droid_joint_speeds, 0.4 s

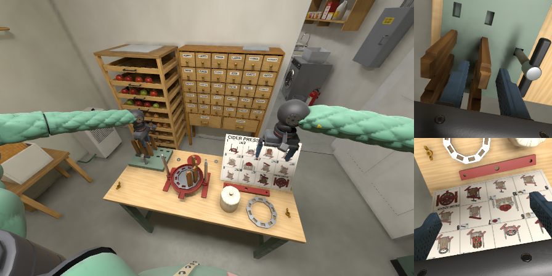R joints 87 56 -89 132 -93 90 -103, 568 -189 353, 0 0 -100, 0 100 0, 110. L joints 85 68 -107 98 85 -68 120, 729 527 155, 0 0 -100, -100 2 0, 35. Torso joints 835. Camera 146 17 801, 73 13 -67, 17 -99 0

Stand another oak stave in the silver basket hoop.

[0.00, 0.00, 0.00, 0.00, 0.00, 0.00, 0.00, 0.00, 0.00, 0.00, 0.00, 0.00, 0.00, 0.00, -0.02, 1.00, 0.000]
